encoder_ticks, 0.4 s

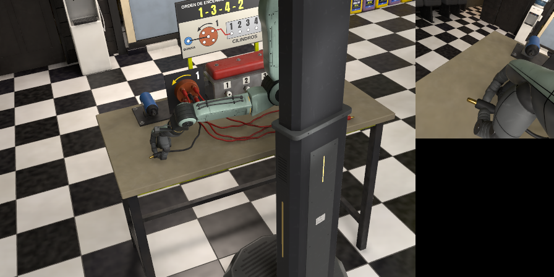R joints -69 -9 101 -34 -69 87, 321 369 49, 2 30 -95, 99 -11 -1, 3, tips 22 39 128, 25 70 131, 8 53 76, -13 50 69. Torso joints 845. Base. Camera -1036 964 1074, 71 -43 -55, -57 -82 -9
1259,1947,3192,1666,1260,3043,3,22,39,128,25,70,131,8,53,76,-13,50,69,845,0,0,2048

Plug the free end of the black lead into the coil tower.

1288,1984,3183,1644,1145,3156,0,23,48,125,26,61,126,8,54,76,-14,51,67,845,0,0,2048
